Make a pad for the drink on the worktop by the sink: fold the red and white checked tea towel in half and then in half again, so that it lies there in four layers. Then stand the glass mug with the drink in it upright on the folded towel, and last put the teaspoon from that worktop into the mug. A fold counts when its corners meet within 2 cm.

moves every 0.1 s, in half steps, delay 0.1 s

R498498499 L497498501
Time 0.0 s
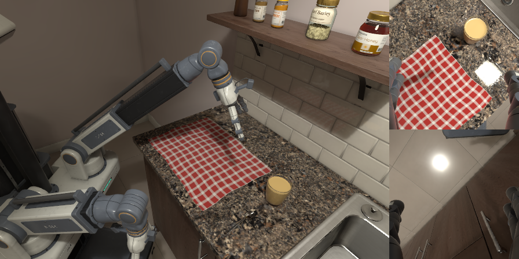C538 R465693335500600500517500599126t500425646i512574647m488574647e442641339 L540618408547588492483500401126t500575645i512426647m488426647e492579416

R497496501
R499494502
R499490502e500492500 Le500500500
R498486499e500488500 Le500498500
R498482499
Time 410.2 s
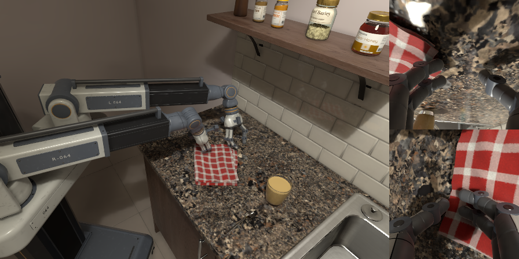C538 R515683454528587541527534410011t500485645i512514647m488512646e477627416 L552684456523589461581504558042t500540645i512479648m488483646e513627473

Rm500503502
R498496499
R496494500
R493494501m500503502
R491496500m500503501
R489498499
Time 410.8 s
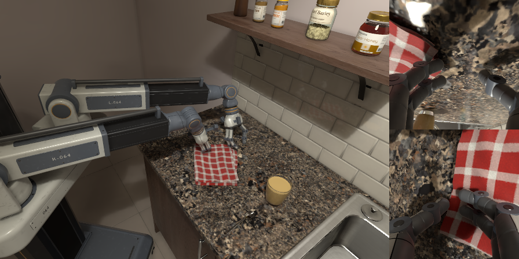C538 R514683454528587541527534410012t500485645i512514647m488514647e476627416 L552684456523589461581505558042t500540645i512479648m488483646e513627473

R488498500
R488498500
R488498500m500501500
R488498500
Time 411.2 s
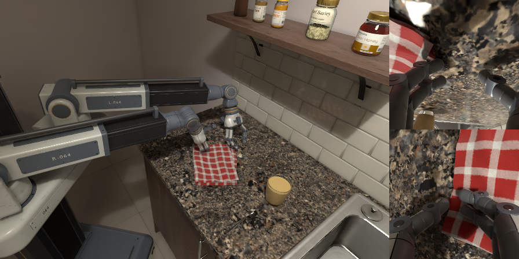C538 R512682454528587541527534410012t500485645i512514647m488515647e474626416 L552684456523589461581505558042t500540645i512479648m488483646e513627473

R489498499
R494498499
hold
Rm500500499
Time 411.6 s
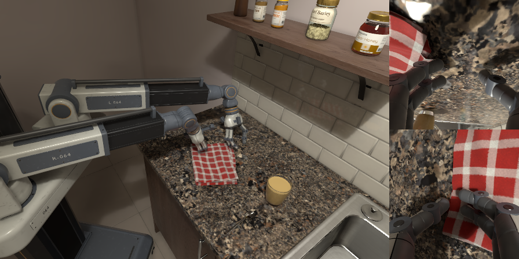C538 R510683454528587541527534410012t500485645i512514647m488515646e472626416 L552684456523589461581505558042t500540645i512479648m488483646e513627473

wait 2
L500494500
Rm500499500 L500486500
L504480497
Rm500499501 L508478493
L512480491
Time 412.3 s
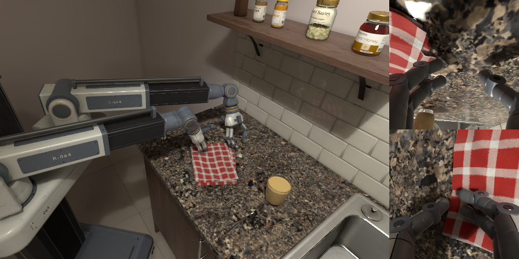C538 R510683454528587541527534410011t500485645i512514647m488514646e472626416 L552682456523589461581504558043t500540645i512478648m488483646e514624472

L512482491
L507488495
hold
L498496499
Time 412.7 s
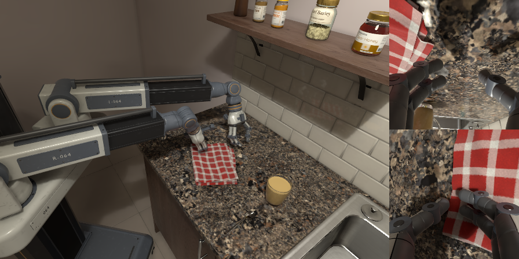C538 R510683454528587541527534410011t500485645i512514647m488514647e472626416 L555679454523589461581504558043t500540645i512478648m488483646e516622471

hold
Rm500500499 L496496500
L488498505
L478500511
R498496499m500501500 L474500513
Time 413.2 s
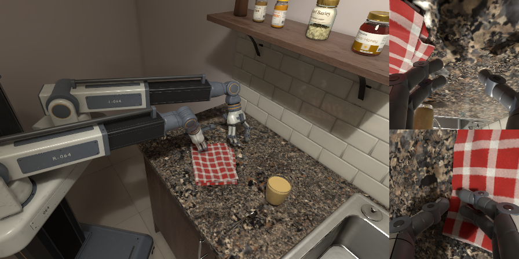C538 R510683454528587541527534410011t500485645i512514647m488513646e472626416 L553680456523589461581504558043t500540645i512478648m488483646e514623472

L472500514
R498494499 L473504512
L476508510
L485512506
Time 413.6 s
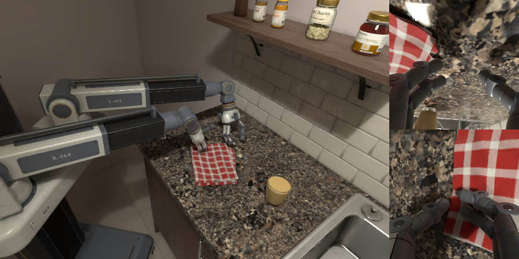C538 R510682454528587541527534410011t500485645i512514647m488514646e472626416 L548681458523589461581504558043t500540645i512478648m488483646e509624475

R496494498 L493514501
L496514498
R498496499 L498510499
L498504499
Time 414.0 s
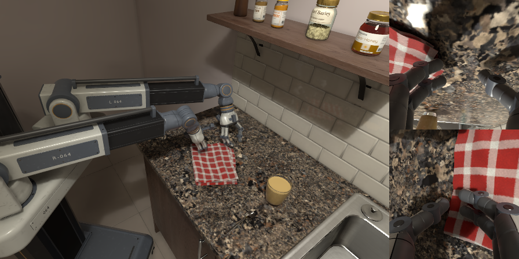C538 R510682454528587541527534410011t500485645i512514647m488514646e472626416 L547684459523589461581504558043t500540645i512478648m488483646e509627475

hold
hold
R494498499
R489498499
R487496500
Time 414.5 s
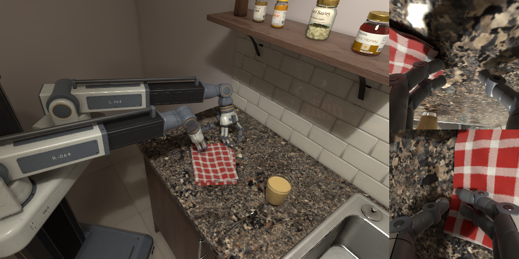C538 R509682454528587541527534410011t500485645i512514647m488514646e471626416 L547684459523589461581505558043t500540645i512478648m488483646e509627475

R489496499
R489498499
R489498499
R491498500
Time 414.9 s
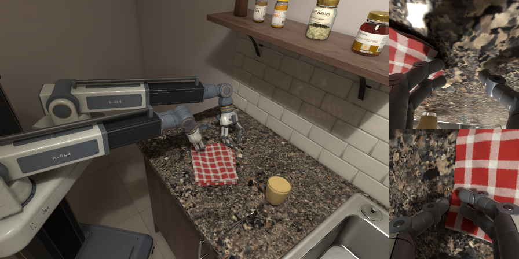C538 R507682454528587541527534410011t500485645i512514647m488514646e469626415 L547684459523589461581505558043t500540645i512478648m488483646e509627475

hold
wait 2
R498500499
R496500498
R492500498
